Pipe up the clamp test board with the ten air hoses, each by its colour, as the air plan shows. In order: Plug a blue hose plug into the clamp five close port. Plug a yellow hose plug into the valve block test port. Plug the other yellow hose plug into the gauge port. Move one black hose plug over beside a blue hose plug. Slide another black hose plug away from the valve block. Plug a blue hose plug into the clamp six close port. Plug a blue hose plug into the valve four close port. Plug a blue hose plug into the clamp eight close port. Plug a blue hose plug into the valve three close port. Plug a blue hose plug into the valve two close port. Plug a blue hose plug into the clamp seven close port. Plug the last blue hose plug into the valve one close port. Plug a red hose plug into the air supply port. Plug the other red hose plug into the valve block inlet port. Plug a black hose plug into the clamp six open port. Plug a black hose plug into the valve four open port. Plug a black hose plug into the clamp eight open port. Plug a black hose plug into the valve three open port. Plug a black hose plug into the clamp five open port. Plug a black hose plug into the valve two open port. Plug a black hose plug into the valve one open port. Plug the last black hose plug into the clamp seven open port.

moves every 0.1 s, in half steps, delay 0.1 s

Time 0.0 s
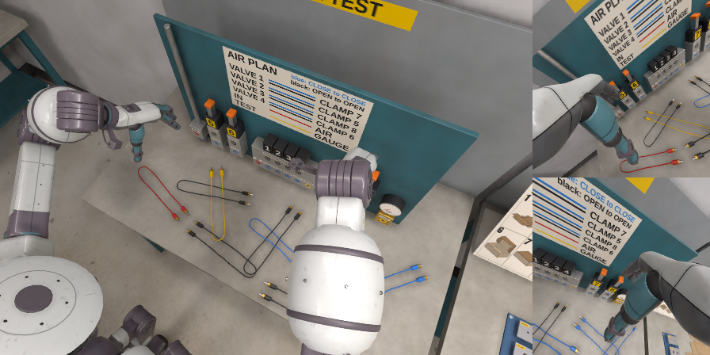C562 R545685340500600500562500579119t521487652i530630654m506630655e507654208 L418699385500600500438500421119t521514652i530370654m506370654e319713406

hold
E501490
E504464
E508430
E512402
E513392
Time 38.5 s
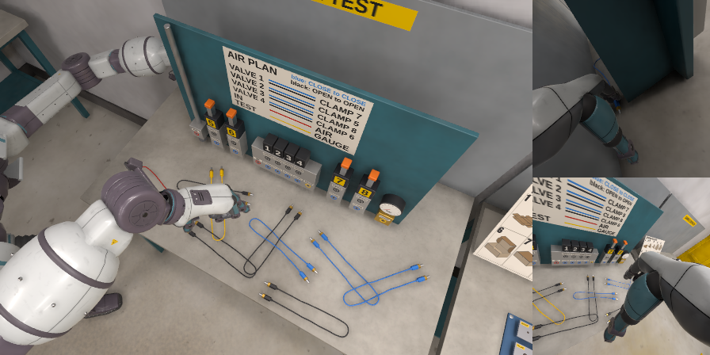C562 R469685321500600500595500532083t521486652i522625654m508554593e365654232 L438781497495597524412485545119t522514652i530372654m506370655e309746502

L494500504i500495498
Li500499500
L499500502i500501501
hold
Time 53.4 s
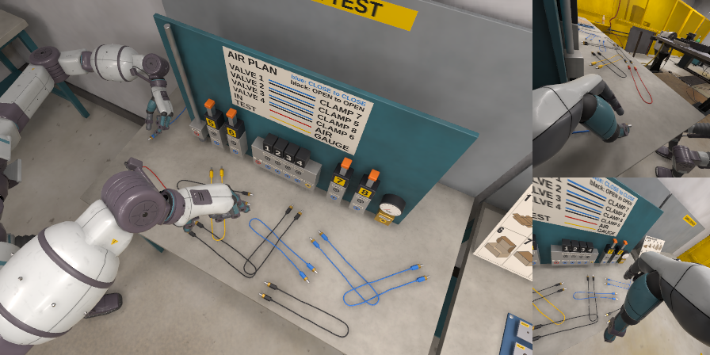C562 R469685321500600500595500532083t521486652i522625654m508554593e365654232 L379779454453570447424498565011t521465653i523420655m508446593e275746511

L500524500500502500500
L500520500
L500516500
L500512500
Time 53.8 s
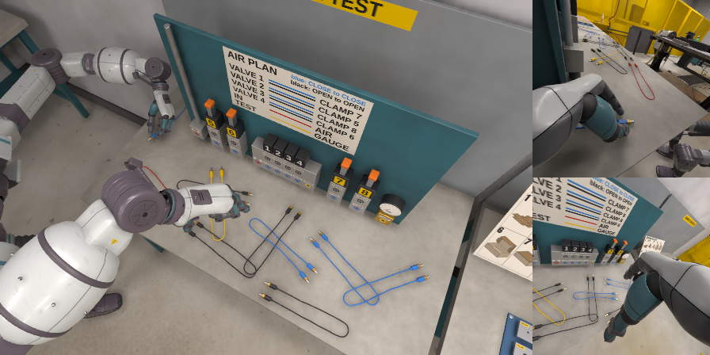C562 R469685321500600500595500532083t521486652i522625654m508554593e365654232 L379784453452570447425498566011t521465653i523420655m508446593e276748511

hold
Lt499500500
hold
Lt498499500
hold
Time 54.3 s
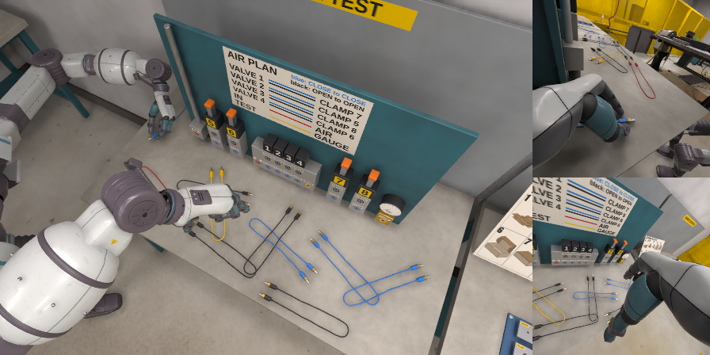C562 R469685321500600500595500532083t521486652i522625654m508554593e365654232 L379784454452570448425498566011t523464654i523420655m508446593e276748511

L497504497i500499500
hold
L497504497t497499500
Li499499500
Lt497500499
L499504499
Lt498497500i500502500
Lt499496500i500505500
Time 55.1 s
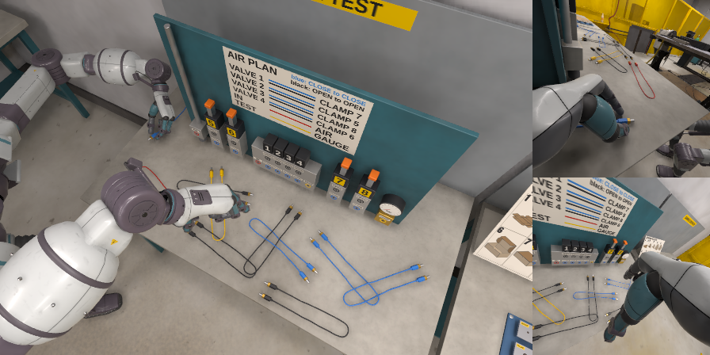C562 R469685321500600500595500532083t521486652i522625654m508554593e365654232 L379784453452570448425498566011t522464653i523420655m508446593e275748511

hold
Lt499495500i501505500
Lt499495500i501505500
Lt499495500i501505500
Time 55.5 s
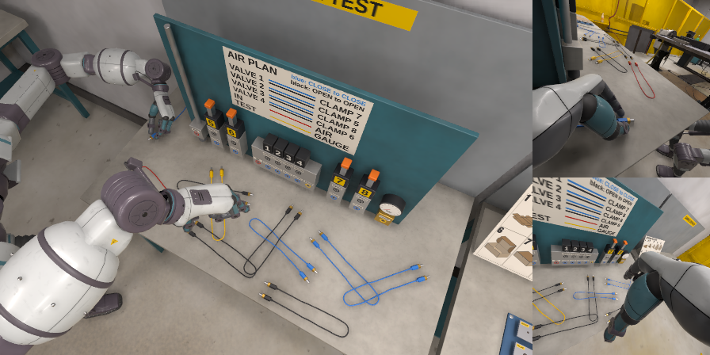C562 R469685321500600500595500532083t521486652i522625654m508554593e365654232 L379785453452570448425498566003t523460654i524426655m508446593e275748511

Lt498494499i500505500
Lt498494499i500505500
L499498499t498495498i500504498m500500499
L499490499t500482494i503518493m500500497
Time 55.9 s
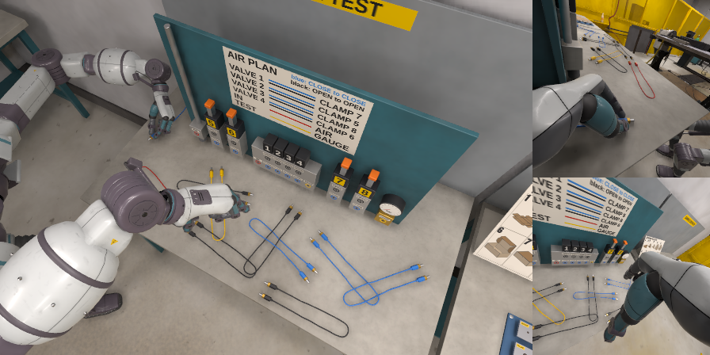C562 R469685321500600500595500532083t521486652i522625654m508554593e365654231 L379784453452570448425498566000t523457654i524430655m508446593e275748511

L499484499t503470487i506529486m500501496
L500480500t503476491i504522490m500500496
L499482501t501485495i502513495m500500496
L499480501t501487495i501511495m500500496
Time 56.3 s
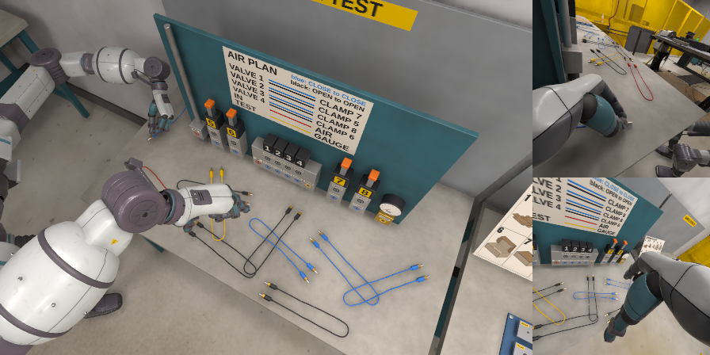C562 R469685321500600500595500532083t521486652i522625654m508554593e365654231 L379781453452570448425498566000t523450652i528437653m508446588e275747511

L500482500t499503502i497496502m500500505
L501480499t500500502i500499502e501488501
L501484499i500500502
Lt500496499i500504499
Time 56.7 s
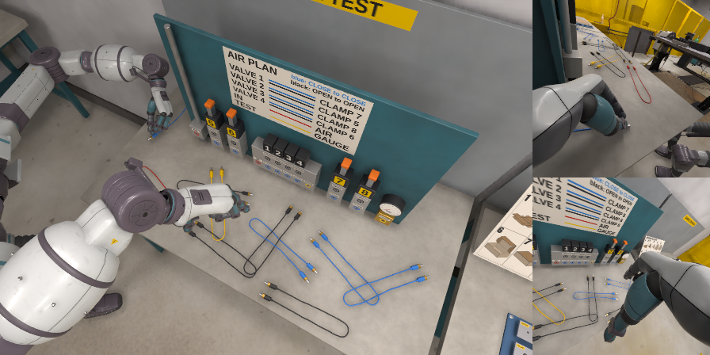C562 R469685321500600500595500532083t521486652i522625654m508554593e365654232 L379777453452571448425498566000t521452654i525433656m508446593e275745512

Lt502481493i503519492m500500497
L500500500t501484495i502514495m500501496
Lt501489497i501505498m500500496
Lt501492498i500501500
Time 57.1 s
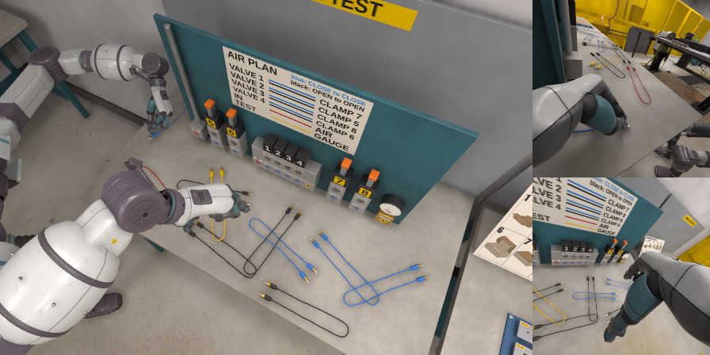C562 R469685321500600500595500532083t521486652i522625654m508554593e365654232 L379777453452570447425498566000t520452654i526438654m509446589e275745512

Lt501496499i499497501m500500501
Lm500500503
Li500499500
Lt501505501i499489502
Lt501520503i497470503m500500501
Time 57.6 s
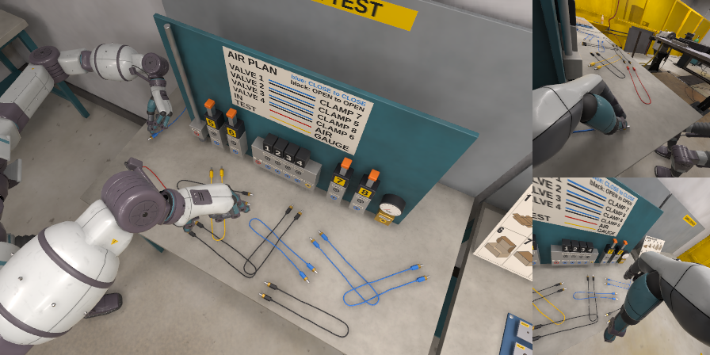C562 R469685321500600500595500532083t521486652i522625654m508554593e365654232 L379777453452570447425498566000t520451654i525435655m508446591e275745512

Lt498544502i497452502m500500501
Lt501551498i498452498m500500501
Li499460494
Lt502523496
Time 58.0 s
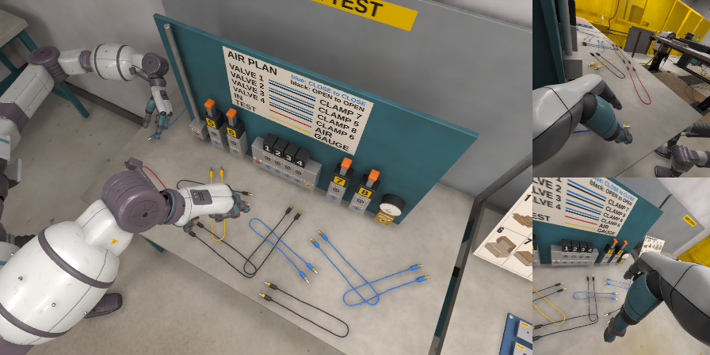C562 R469685321500600500595500532083t521486652i522625654m508554593e365654232 L379777453452570447425498566060t521497655i522388657m508446592e275745512

hold
Lt500506499
hold
L500500500501500499500t500492501i500503501
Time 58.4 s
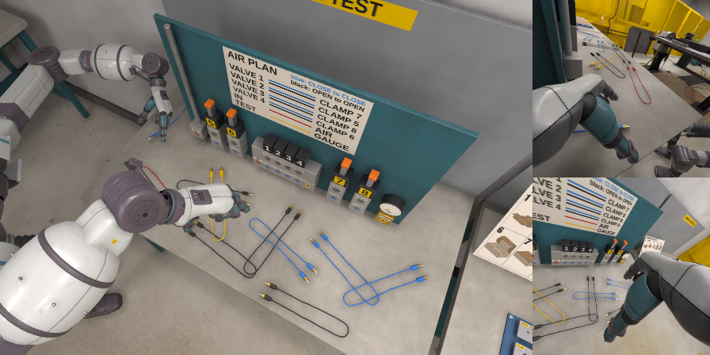C562 R469685321500600500595500532083t521486652i522625654m508554593e365654232 L379777453452570447425498566085t522514652i522371653m508446592e275745512

L497500500504500496500t500488501i500507502
L497498500506500494500t500489501i500510502
L497498500507500493500t500491500i500511501
L499498499508500491500t500491500i500510500
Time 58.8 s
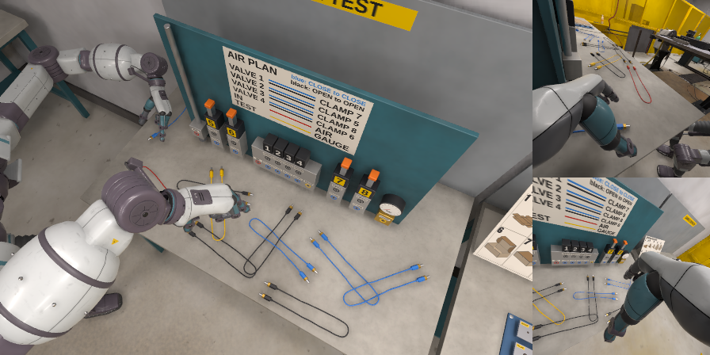C562 R469685321500600500595500532083t521486652i522625654m508554593e365654232 L378777453454573450425498566068t522501653i522380655m508446592e274744512

L499498499510500490500t500489500i500510500
L499496499510500490500t500490499i500510500
L499496499508500491500t500490493i500510495
L497496500508500491500t501489486i500510491
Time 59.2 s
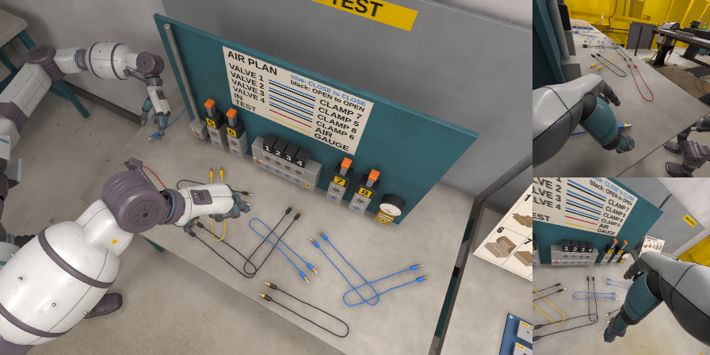C562 R469685321500600500595500532083t521486652i522625654m508554593e365654232 L378777453459579455425499566049t522489653i522393655m508446592e272743512

L499496499508500491500t502490483i502509486
L499496499510500490500t502494487i503508485
L499498499510500490500t501494493i503508490
L499500499510500490500t500493497i502509495
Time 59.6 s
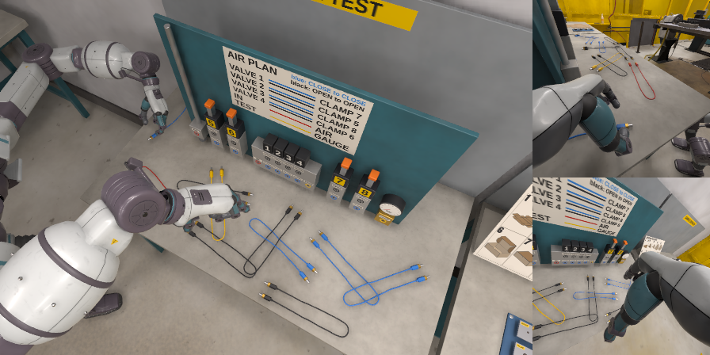C562 R469685321500600500595500532083t521486652i522625654m508554593e365654232 L378776453464584460424499565030t524477635i524407638m508446592e269742512

L499500499508500491500t500490499i501510499
L499498499508500491500i500506500
L499498499507500493500i500505500
L499498499507500493500t500501500
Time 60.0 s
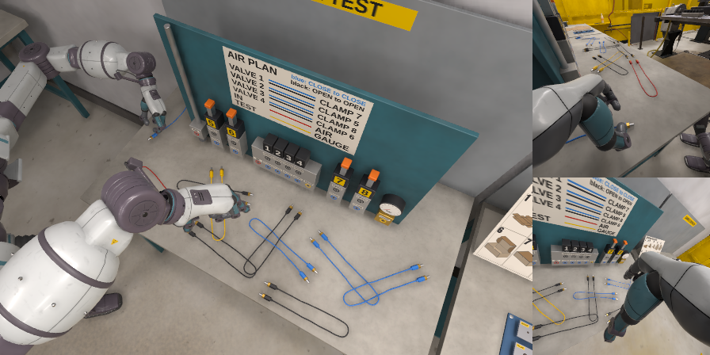C562 R469685321500600500595500532083t521486652i522625654m508554593e365654232 L378776453470589465424500565015t524467633i526417636m508446592e267741513

L499498499506500494500t500501500
L497498500t500499500
L499500501t500500499i500502499
Lt500496498i501505498m500500498
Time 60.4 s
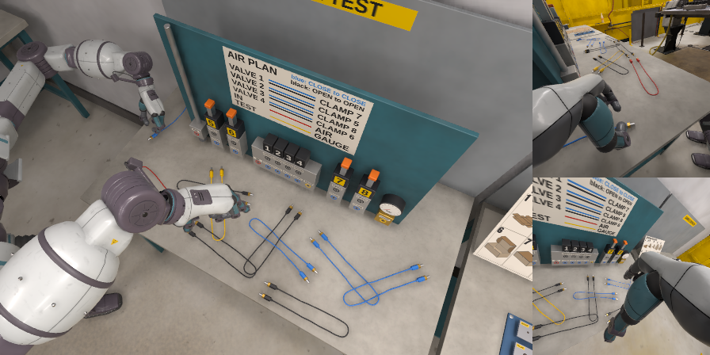C562 R469685321500600500595500532083t521486652i522625654m508554593e365654232 L378776453472591468424500565013t524466633i526419635m508446592e266740513

Lt500498500i500500501m500500501
Lt500497500i500502500m500500499
Lt500499501i500500502
Lt501506509i498492511m500500499
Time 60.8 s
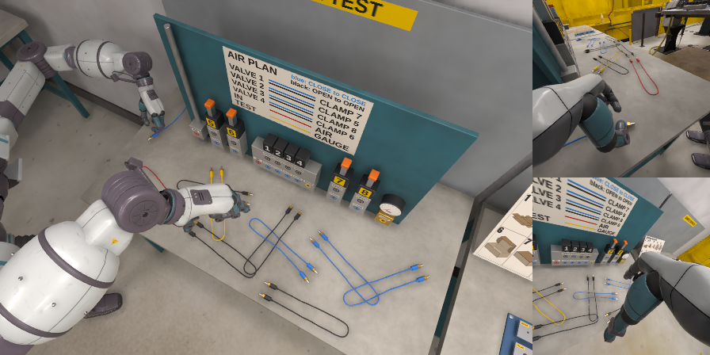C562 R469685321500600500595500532083t521486652i522625654m508554593e365654232 L378776453472591468424500565009t524464633i526422635m509446592e266740513

Lt501521518i496472519m500500501
Lt501538519i496461516
Lt499537511i498465506
Lt499525502i500476498
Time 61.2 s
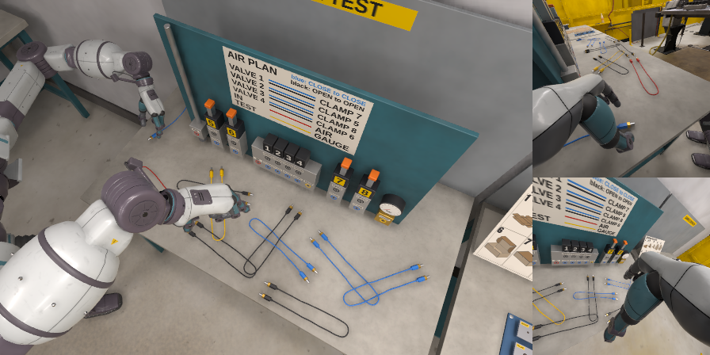C562 R469685321500600500595500532083t521486652i522625654m508554593e365654232 L378776453472591468424500565065t525499654i522382655m508446592e266740513

Lt496514498
Li500495499
hold
Lt499496501i499506502
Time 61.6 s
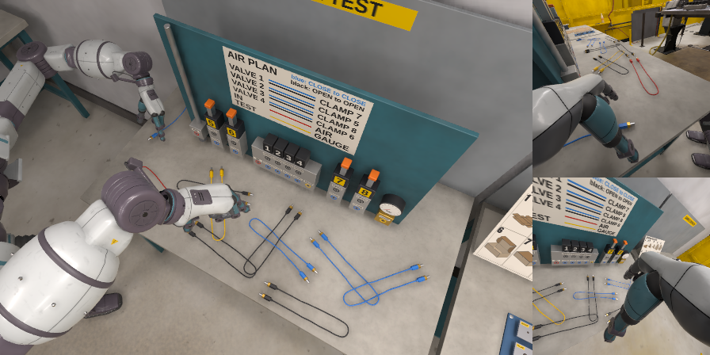C562 R469685321500600500595500532083t521486652i522625654m508554593e365654232 L378776453472591468424500565084t521513652i522370653m508446592e266740513

L500502500499500501500t500492501i500512502
L500504500496498504500t500489501
L501506501494498509500t500489500i500509500
L503506500493498510500t500490500i500507500
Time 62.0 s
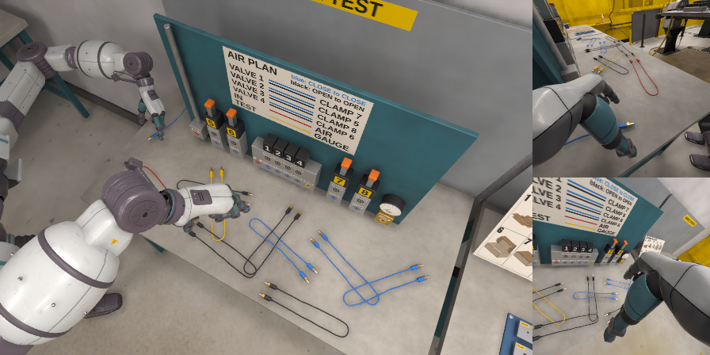C562 R469685321500600500595500532083t521486652i522625654m508554593e365654232 L378777453470589466424499565066t521501653i522383655m508446592e267741513

L503506500490500510500t500490500i500509500
L504506501489500511500t500489500i500510500
L504506501489498511500t500489500i500511500
L504506501492498511500t500490500i500511500e513500499
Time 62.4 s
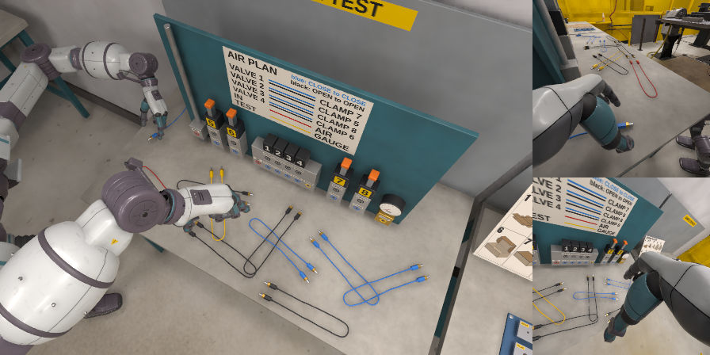C562 R469685321500600500595500532083t521486652i522625654m508554593e365654231 L378777453464584459423498564047t521488653i522395655m508446592e270743512

L503508503492498511500t500491500i500511500
L503508503492498511500t500491500i500511500
L501510501489498511500t500491500i501511500
L501508501489500511500t500491500i501511500
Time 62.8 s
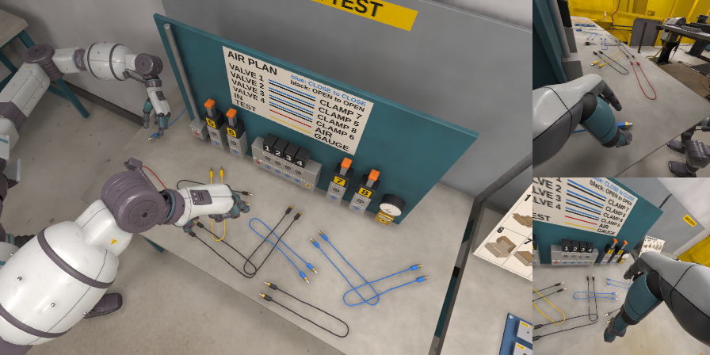C562 R469685321500600500595500532083t521486652i522625654m508554593e365653231 L378779453458578453423496563029t521477653i522409655m509446592e272743512

L501508501492500511500t500490500i501511500
L501508501492498511500t500490500i500505500
L503508500492498511500t500495500i500505500
L503508500492498509500t500495499i501507499
